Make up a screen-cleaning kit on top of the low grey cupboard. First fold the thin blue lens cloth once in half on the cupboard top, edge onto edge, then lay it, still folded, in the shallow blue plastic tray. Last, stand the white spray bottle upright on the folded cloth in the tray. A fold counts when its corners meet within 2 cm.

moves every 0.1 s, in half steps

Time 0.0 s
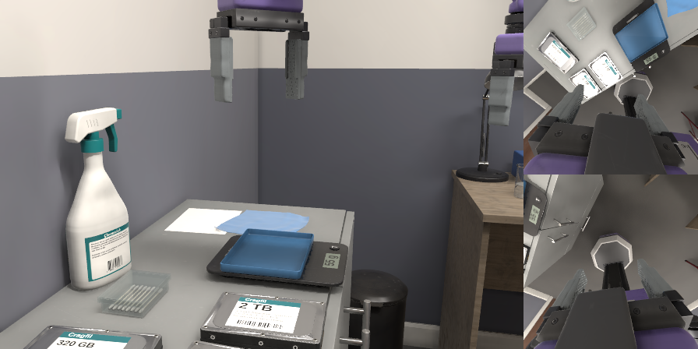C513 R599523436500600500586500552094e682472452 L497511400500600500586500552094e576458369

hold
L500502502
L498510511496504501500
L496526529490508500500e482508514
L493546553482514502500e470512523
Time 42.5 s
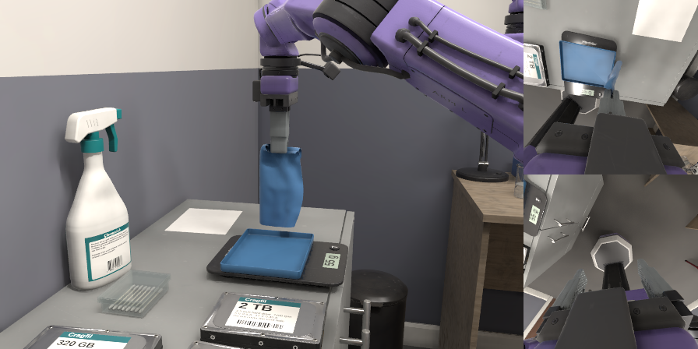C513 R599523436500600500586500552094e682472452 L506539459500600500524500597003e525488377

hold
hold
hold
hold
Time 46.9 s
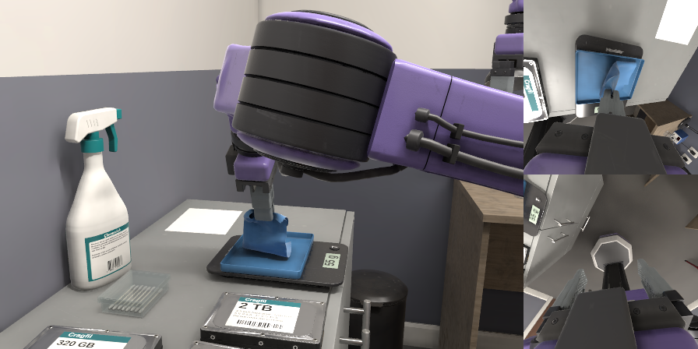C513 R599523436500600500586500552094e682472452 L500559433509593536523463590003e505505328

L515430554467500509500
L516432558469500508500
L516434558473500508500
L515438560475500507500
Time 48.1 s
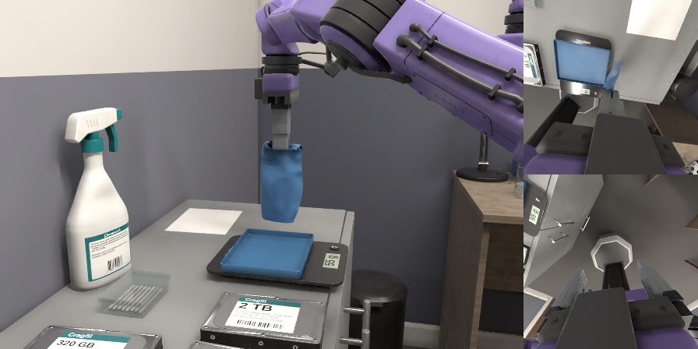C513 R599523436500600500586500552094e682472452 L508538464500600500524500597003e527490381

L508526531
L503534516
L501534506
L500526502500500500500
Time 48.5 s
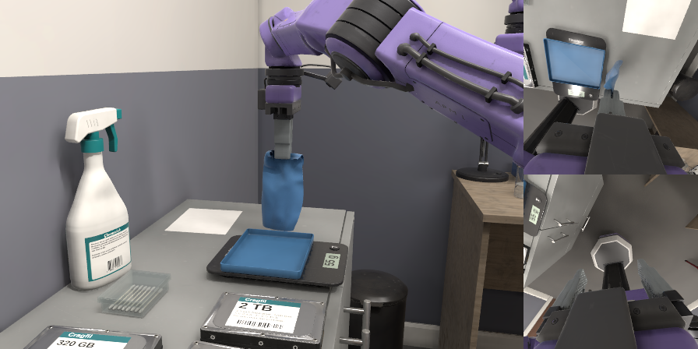C513 R599523436500600500586500552094e682472452 L508544467500600500524500597003e530493385

L500514500
hold
hold
hold
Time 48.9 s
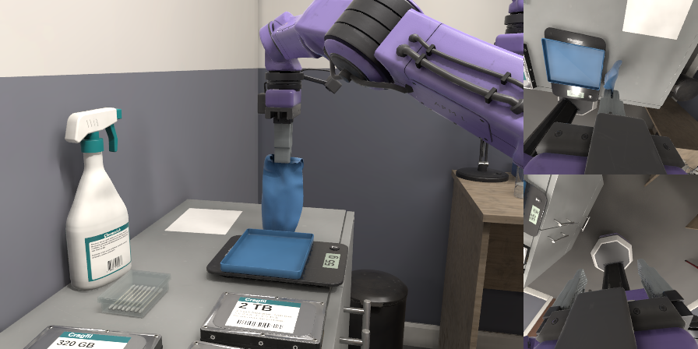C513 R599523436500600500586500552094e682472452 L508545467500600500524500597003e529493385

hold
L494506483504500499500
L491514465510500498500
L487520448515500495500e439482411
L485518440519500494500
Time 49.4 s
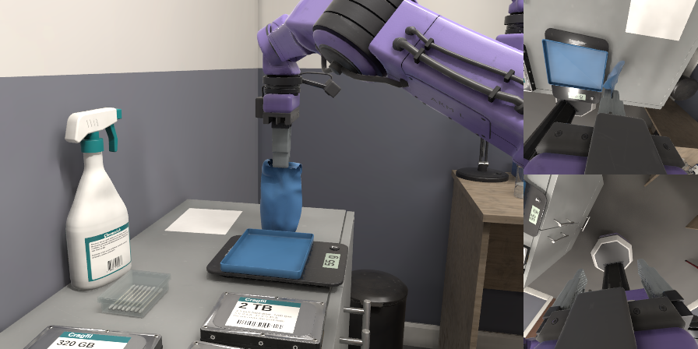C513 R600523436500600500586500552094e682472452 L507547462500600504524496597003e524491377

L485516438521500494500
L485516440521500494500
L487520439523500493500
L487524439523500493500
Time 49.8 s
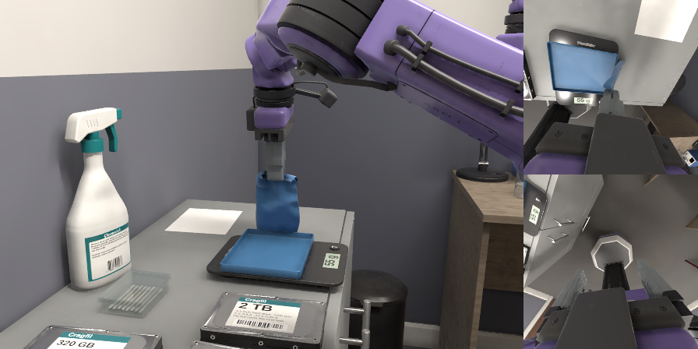C513 R599523436500600500586500552094e682472452 L504550452504598518524482596003e514490359

L488530441523500493500
L487536446523500493500e466542403
L487542449523500493500e469554408
L488546453523500493500
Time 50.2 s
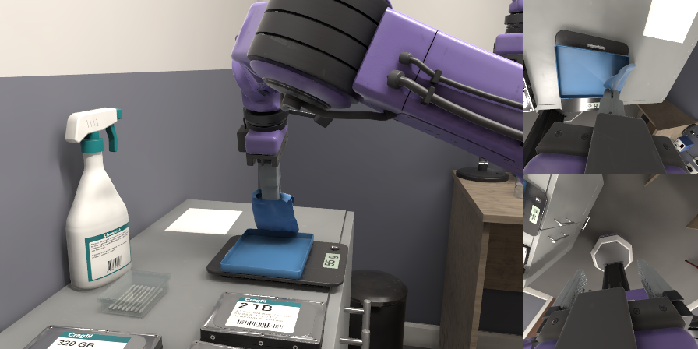C513 R599523436500600500586500552094e682472452 L502556442508595532523468592003e507497342

L489546455522500496500
L490544459522502496500
L490542461522500496500
L492542463521500494500
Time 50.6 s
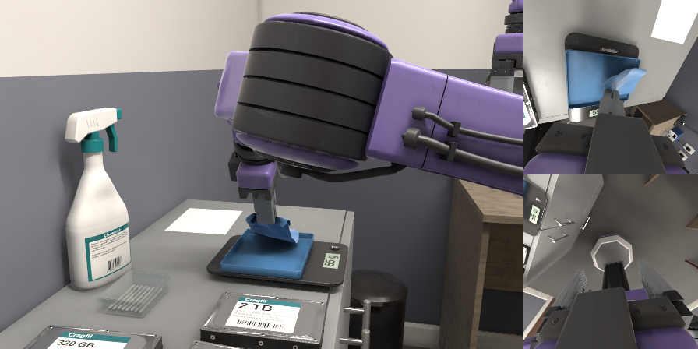C513 R599523436500600500586500552094e682472452 L500564435510589544522455587003e505506328

L493540467517500494500
L494534469515500495500
L492530471514500497500
L494528471512500498500
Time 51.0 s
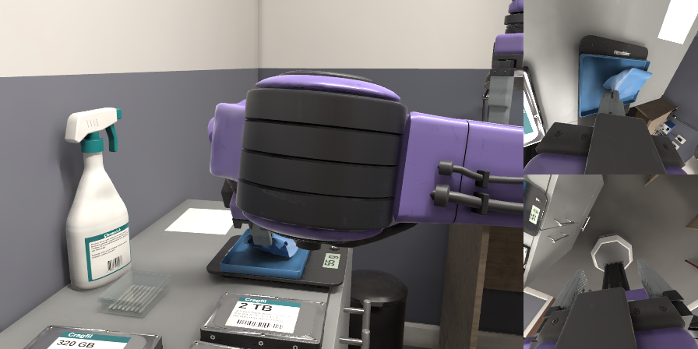C513 R599523436500600500586500552094e682472452 L499569430513585552520447582003e506514318

L492526473508500498500
L495522475
L496514482
hold
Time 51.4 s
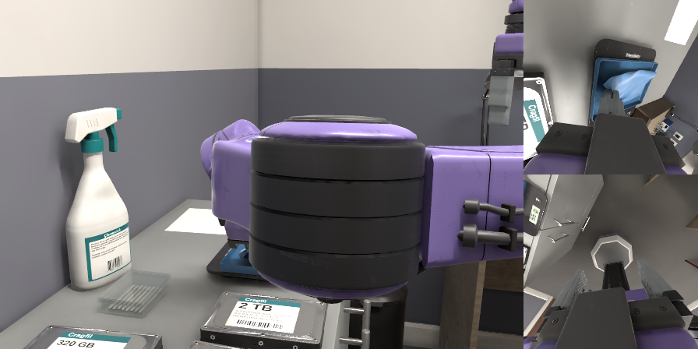C513 R599523436500600500586500552094e682472452 L498574425514582556520443580003e507519312

L500500498
hold
hold
hold
L500500500500500500510
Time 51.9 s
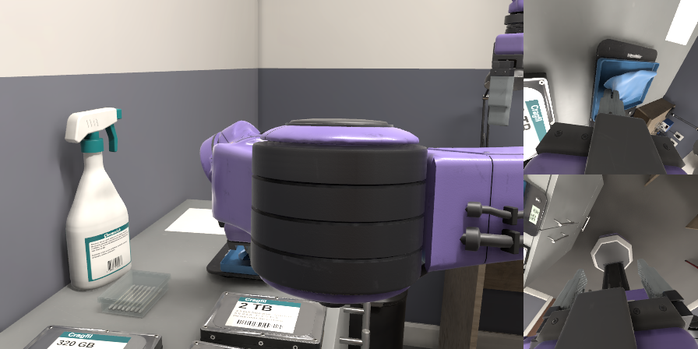C513 R599523436500600500586500552094e682472452 L498574424514582555520443580004e507519312

hold
hold
hold
L500498498
L498486490
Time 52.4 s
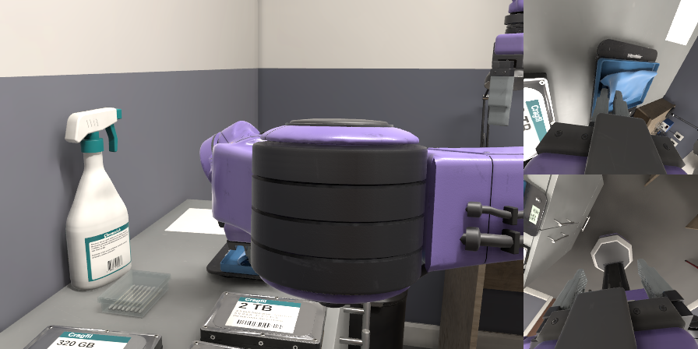C513 R599523436500600500586500552094e682472452 L498574424514582555520443580013e507519312

L496472482
L495460475
L494454473
L494450473
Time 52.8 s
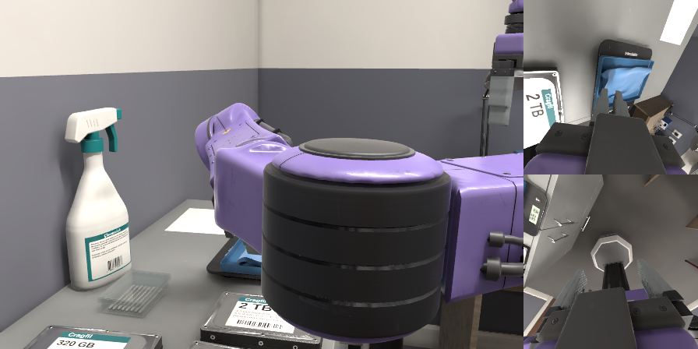C513 R599523436500600500586500552094e682472452 L497567420513582556520443580013e508522308

L495452475
L496466482
hold
hold
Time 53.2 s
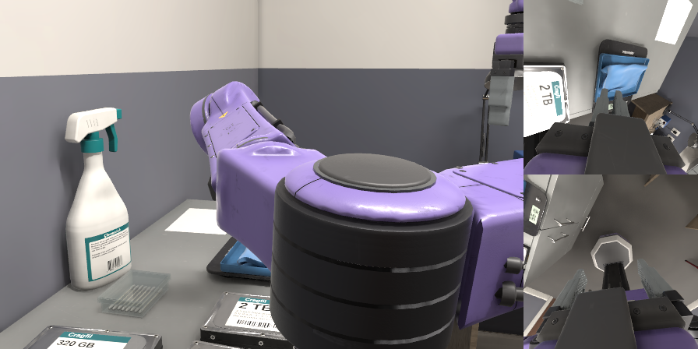C513 R599523436500600500586500552094e682472452 L496562417514582555520443580013e510524306

hold
L482490502501498516531
L465478501503494532500
L451468502503492544500
L449466500502490549500
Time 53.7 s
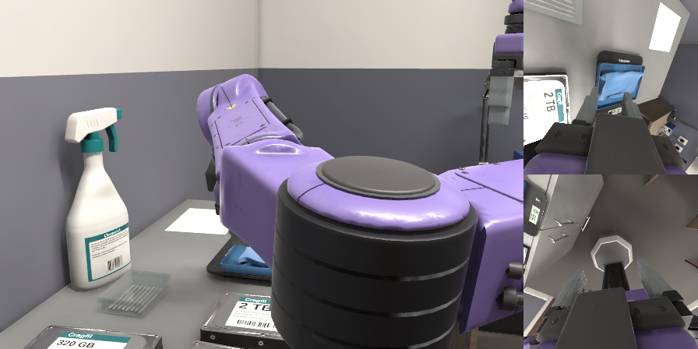C513 R599523436500600500586500552094e682472452 L491559417500583556526445580044e510524305

L449468500502492549500
L449468500504492548500
L447468503504492548500
L447468503504490548500
